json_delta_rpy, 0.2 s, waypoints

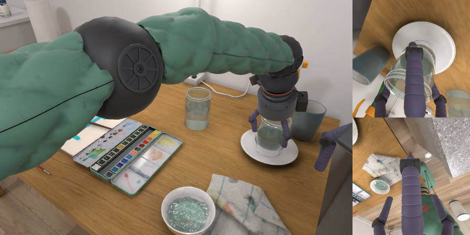R 551 -157 218, 0 0 -100, 0 -100 0, 102. L 814 2 66, 34 -7 -94, -91 21 -35, 83. Camera 246 -65 474, 68 45 -58, 55 -83 0

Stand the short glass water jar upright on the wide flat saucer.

{"right": {"position": {"x": 0.0, "y": 0.1, "z": 0.0}, "rotation": {"roll": -0.1, "pitch": -0.1, "yaw": 0.0}}, "left": {"position": {"x": -0.9, "y": 0.1, "z": -5.9}, "rotation": {"roll": -0.3, "pitch": -0.3, "yaw": 0.0}, "grip": 0.61}}
